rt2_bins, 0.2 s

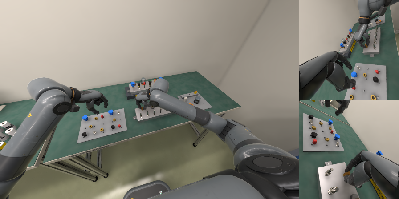R 547 -72 45, 0 1 -100, 73 69 1, 1, tips 16 33 123, 24 56 125, 6 44 64, -13 42 57. L 507 146 142, 2 -3 -100, -75 66 -4, 17, tips 17 -23 123, 26 -70 125, 6 -44 75, -13 -40 66. Base. Head -14 45. Camera 129 -19 533, 69 -17 -71, -24 -97 0

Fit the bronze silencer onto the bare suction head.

0 127 127 124 128 128 128 255 128 131 126 128 125 126 128 128 128 128 128 128 128 128 128 128 128 128 210 128 128 128 128 128 128 128 128 128 128 128 128 128 128 128 128 128
